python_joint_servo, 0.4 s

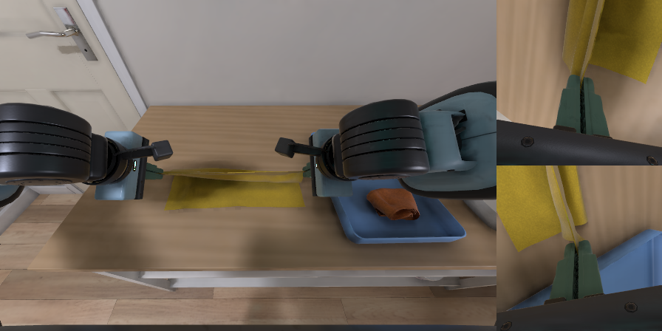R joints 128 41 -82 134 65 -96 0, 483 -140 844, 52 0 -86, 86 0 52, 2. L joints 137 57 -92 139 68 -85 -7, 477 211 844, 52 -1 -85, -85 1 -52, 2. Torso joints 244. Base. Head 0 49. Camera 241 0 1141, 66 0 -75, 0 -100 0
right.servo_j([2.234, 0.708, -1.439, 2.332, 1.136, -1.684, 0.003])
right.gripper.move(0.002)
left.servo_j([2.399, 0.988, -1.613, 2.419, 1.182, -1.483, -0.126])
left.gripper.move(0.002)
torso.move(0.244)
base.move(0.000, 0.000, 0.000)
head.move(0.000, 0.848)

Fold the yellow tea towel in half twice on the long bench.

right.servo_j([2.240, 0.711, -1.434, 2.337, 1.131, -1.688, 0.004])
right.gripper.move(0.000)
left.servo_j([2.432, 0.982, -1.636, 2.420, 1.183, -1.485, -0.112])
left.gripper.move(0.000)
torso.move(0.242)
